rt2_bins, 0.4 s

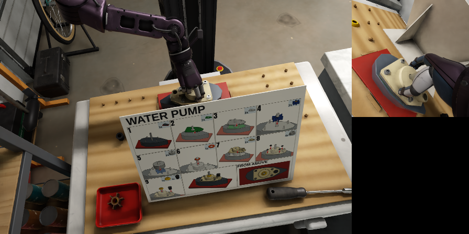R 451 -199 99, 0 -3 -100, 100 6 0, 53, tips 13 5 104, 20 70 105, 6 70 105, -8 36 47, -18 35 43. Base. Camera 851 -339 737, -46 7 -88, 35 93 -11

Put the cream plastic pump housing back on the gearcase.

0 127 128 124 128 128 128 136 128 128 128 128 128 128 128 128 128 128 128 128 128 128 128 128 128 128
